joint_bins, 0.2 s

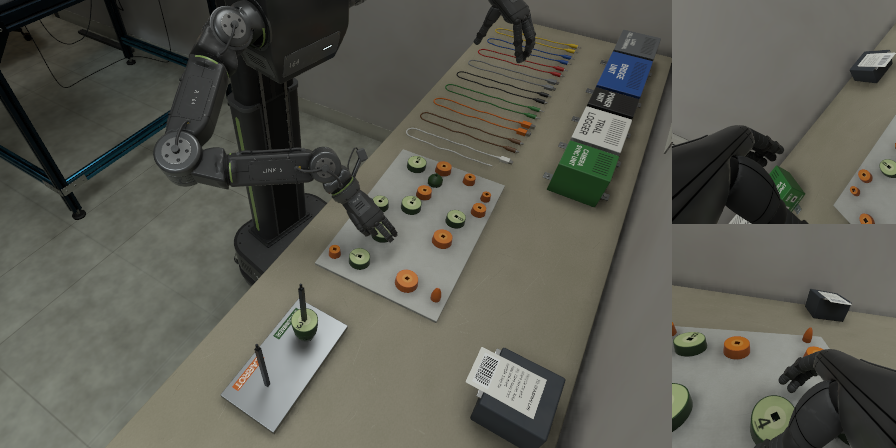R joints 42 56 -60 114 33 -53 86, 536 -180 43, 13 46 -88, 96 -27 0, 61, tips 12 2 105, 20 76 105, 5 75 105, -8 34 55, -18 32 50. L joints 133 31 -112 93 95 -71 60, 565 108 371, 0 0 -100, -100 0 0, 81, tips 13 10 103, 18 -89 104, 3 -90 105, -11 -90 102, -24 -88 86. Torso joints 732. Base. Camera 951 -752 828, -47 47 -75, 71 70 0

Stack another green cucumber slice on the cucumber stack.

128 128 123 125 125 133 131 174 128 130 128 128 125 128 128 125 128 128 128 128 128 128 128 128 128 128 128 128 128 128 255 128 128 128 128 128 128 128 128 128 128 128 128 128 128 128 128 128 128 128
